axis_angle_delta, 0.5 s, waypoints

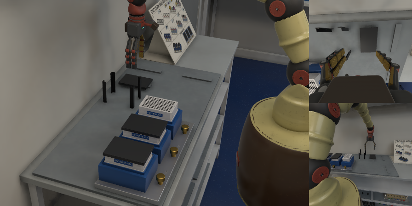R 623 -363 1014, -1 1 -100, -25 -97 -1, 106. Base. Camera 443 1133 1752, 5 -84 -53, -100 -8 3

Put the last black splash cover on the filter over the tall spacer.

position: 1.0 -4.9 -9.0; rotation: -0.95 -0.32 0.03 0.6
base: 0.0 0.0 0.0
